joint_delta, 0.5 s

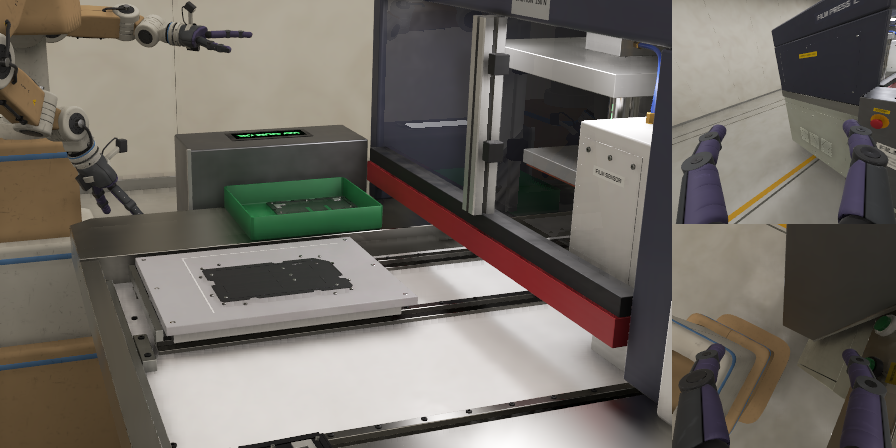R joints -27 34 -49 106 21 -35 106, 167 -203 769, 45 21 -87, 42 -91 0, 126, tips 0 -74 146, 0 75 146. L joints 7 28 7 82 -44 13 103, 525 301 1046, 82 -56 -7, -57 -81 -13, 126, tips 0 75 146, 0 -74 147. Torso joints 638. Camera -52 -2065 1340, 32 90 -30, 94 -33 1

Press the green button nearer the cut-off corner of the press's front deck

R454484477554580484420500t500500501i500499500
